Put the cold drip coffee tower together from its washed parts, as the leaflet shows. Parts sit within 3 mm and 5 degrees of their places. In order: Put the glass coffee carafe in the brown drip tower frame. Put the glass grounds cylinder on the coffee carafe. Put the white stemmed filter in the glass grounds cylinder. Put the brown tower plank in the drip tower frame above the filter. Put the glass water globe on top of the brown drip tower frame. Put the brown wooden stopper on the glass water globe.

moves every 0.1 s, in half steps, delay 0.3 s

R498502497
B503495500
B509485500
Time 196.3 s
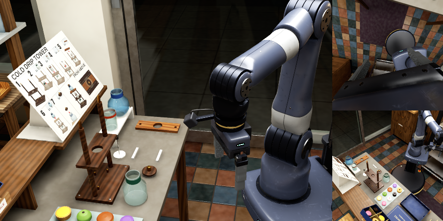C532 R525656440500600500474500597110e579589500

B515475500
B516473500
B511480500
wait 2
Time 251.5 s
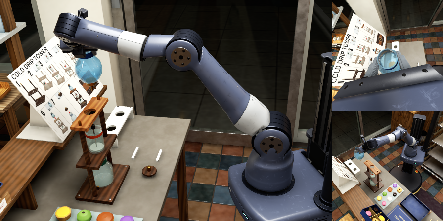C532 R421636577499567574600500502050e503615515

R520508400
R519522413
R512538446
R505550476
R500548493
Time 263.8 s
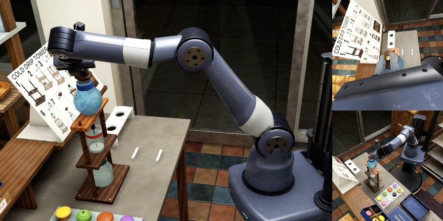C532 R425638547498570571600500502015e510608503

R499516496
R499512498
R498510497
hold
hold
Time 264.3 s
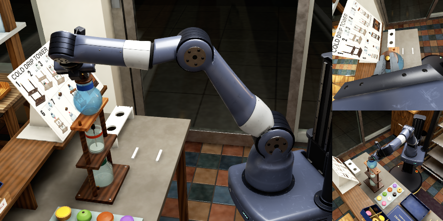C532 R425642547498571571600501502015e510608503

hold
R498506497500500500515
hold
hold
hold
hold
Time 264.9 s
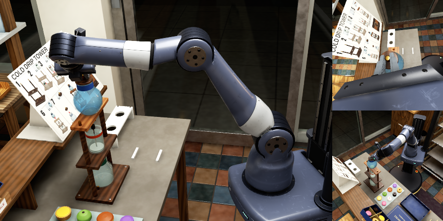C532 R425642547498571571600501502021e510608503

hold
R500494487
R503476470
R513458450500500500540
R530448437
R542448433
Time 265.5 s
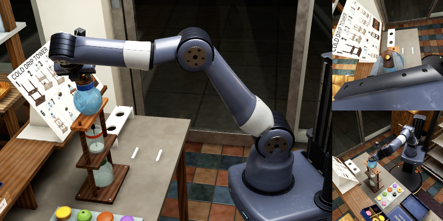C532 R425640544498571571600501502030e510608502

R544452439
R537464452
R526476465
R513490478
R503498490
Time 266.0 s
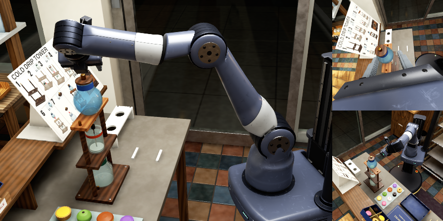C532 R436626528498571571600501502070e518602497

R499502496
hold
hold
hold
hold
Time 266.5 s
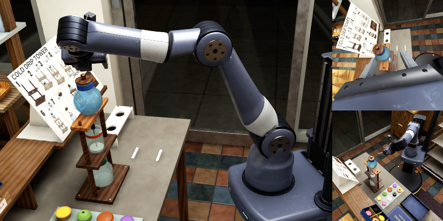C532 R438625527498571571600501502070e520601496

hold
hold
hold
hold
hold
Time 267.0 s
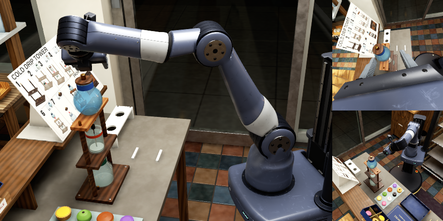C532 R438625527498571571600501502070e520601496

done
